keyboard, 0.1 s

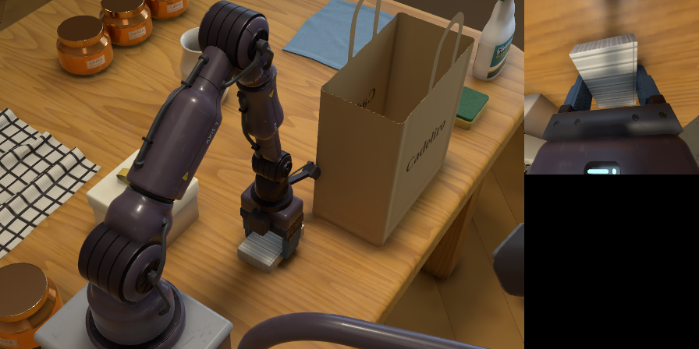R 11 975 791, 0 100 0, 82 0 -57, 67. Camera 1760, 0 72 70, 100 1 0

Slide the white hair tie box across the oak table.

> d2 r11 s9 x9
